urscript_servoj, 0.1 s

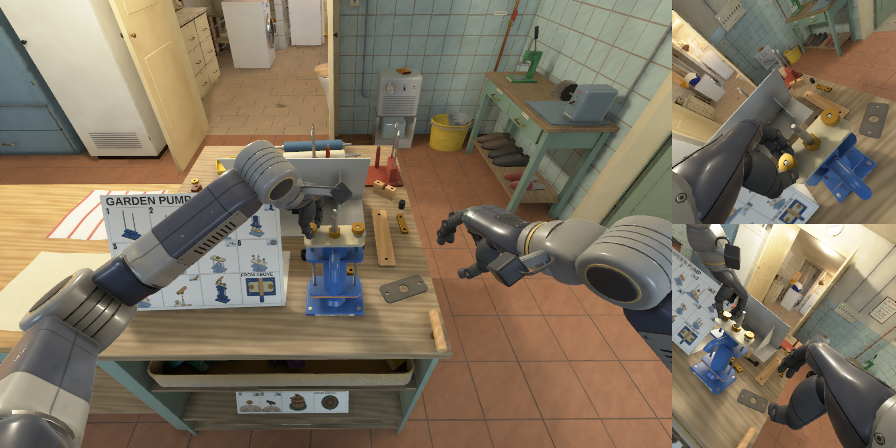R joints 74 64 -69 126 60 -70 28, 458 -197 330, 25 18 -95, 92 26 29, 46, tips 15 16 124, 24 77 126, 6 78 125, -10 40 66, -21 39 59. L joints 22 69 -64 85 42 -82 37, 588 54 268, 0 0 -100, -97 24 0, 18, tips 19 -29 124, 26 -62 126, 5 -62 125, -10 -43 56, -22 -42 51. Torso joints 671. Base. Head 0 43. Camera 116 0 717, 73 0 -68, 0 -100 0
servoj([1.2879, 1.1169, -1.2002, 2.2073, 1.0421, -1.2275, 0.4852]) # right
rq_move(132) # right
set_thumb([0.015, 0.016, 0.124]) # right
set_index([0.024, 0.077, 0.126]) # right
set_middle([0.006, 0.078, 0.125]) # right
set_ring([-0.010, 0.040, 0.066]) # right
set_little([-0.021, 0.039, 0.059]) # right
servoj([0.3806, 1.2045, -1.1229, 1.4896, 0.7362, -1.4375, 0.6412]) # left
rq_move(208) # left
set_thumb([0.019, -0.029, 0.124]) # left
set_index([0.026, -0.062, 0.126]) # left
set_middle([0.005, -0.062, 0.125]) # left
set_ring([-0.010, -0.043, 0.056]) # left
set_little([-0.022, -0.042, 0.051]) # left
set_torso([0.671])
set_base([0.000, 0.000, 0.0000])
set_head([0.0010, 0.7496])

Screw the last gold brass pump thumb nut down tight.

servoj([1.2882, 1.1164, -1.2007, 2.2065, 1.0421, -1.2269, 0.4843]) # right
servoj([0.3718, 1.2051, -1.1221, 1.4893, 0.7197, -1.4522, 0.6757]) # left
rq_move(249) # left
set_thumb([0.009, -0.065, 0.107]) # left
set_index([0.021, -0.042, 0.117]) # left
set_middle([0.005, -0.047, 0.118]) # left
set_little([-0.021, -0.042, 0.051]) # left
set_base([0.000, 0.000, 0.0001])
